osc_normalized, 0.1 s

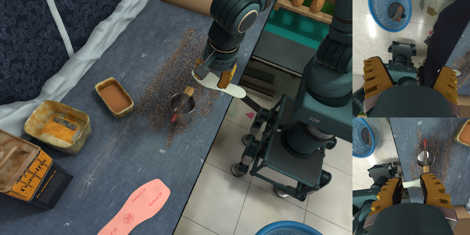R 407 -504 272, 0 0 -100, 0 -100 0, 37. L 456 -91 325, 0 0 -100, 0 -100 0, 87. Camera 808 -454 747, -46 -15 -87, -43 90 8

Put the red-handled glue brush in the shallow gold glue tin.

[-0.010, -0.071, -0.116, 0.000, 0.000, 0.000, 0.21, 0.000, 0.000, 0.000, 0.000, 0.000, 0.000, -1.00]
